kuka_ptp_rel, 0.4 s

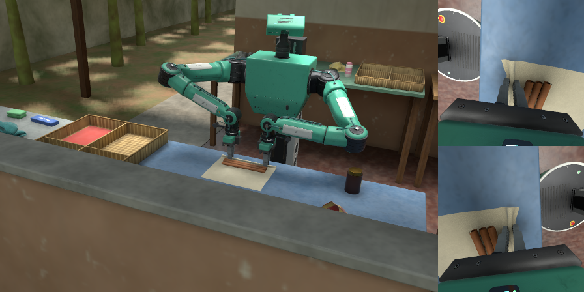R joints 97 33 -117 122 82 -67 0, 438 -111 13, 0 0 -100, -100 -1 0, 10. L joints 68 31 -84 119 71 -94 -3, 440 69 13, 0 0 -100, 100 0 0, 10. Torso joints 553. Base. Camera 2157 549 903, -84 -35 -41, -40 92 2

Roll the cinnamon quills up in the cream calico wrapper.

R: PTP_REL {A1 -0.06, A2 -0.16, A3 0.16, A4 -0.65, A5 0.28, A6 0.00, A7 -0.57}
R: GRIP(7.0)
L: PTP_REL {A1 0.14, A2 -0.02, A3 0.17, A4 -0.43, A5 0.23, A6 0.02, A7 -0.40}
L: GRIP(4.0)
